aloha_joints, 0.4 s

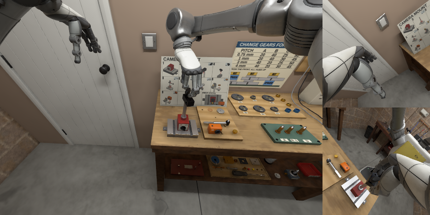R joints 116 37 -110 67 -37 112 23, 558 -80 234, 0 1 -100, -94 -35 -1, 48, tips 13 19 134, 26 83 135, 6 83 135, -11 43 71. L joints 75 69 -24 119 80 -110 58, 587 292 353, 0 0 -100, -100 0 0, 104, tips 9 10 133, 25 -112 135, 7 -113 135, -11 -113 131. Torso joints 646. Base. Camera 143 6 484, 76 4 -64, 5 -100 0
[1.301, 1.196, -0.420, 2.075, 1.393, -1.913, 1.020, 1.00, 0.009, 0.010, 0.133, 0.025, -0.112, 0.135, 0.007, -0.113, 0.135, -0.011, -0.113, 0.131, 2.031, 0.642, -1.921, 1.172, -0.639, 1.962, 0.394, 0.46, 0.013, 0.019, 0.134, 0.026, 0.083, 0.135, 0.006, 0.083, 0.135, -0.011, 0.043, 0.071, 0.646, 0.000, 0.000, 0.000]

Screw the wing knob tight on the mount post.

[1.303, 1.193, -0.422, 2.074, 1.393, -1.914, 1.020, 1.00, 0.009, 0.010, 0.133, 0.025, -0.112, 0.135, 0.007, -0.113, 0.135, -0.011, -0.113, 0.131, 2.255, 0.588, -2.052, 1.375, -0.971, 1.834, -0.450, 0.46, 0.014, 0.020, 0.134, 0.026, 0.082, 0.136, 0.007, 0.083, 0.135, -0.011, 0.044, 0.070, 0.646, 0.000, 0.000, 0.000]
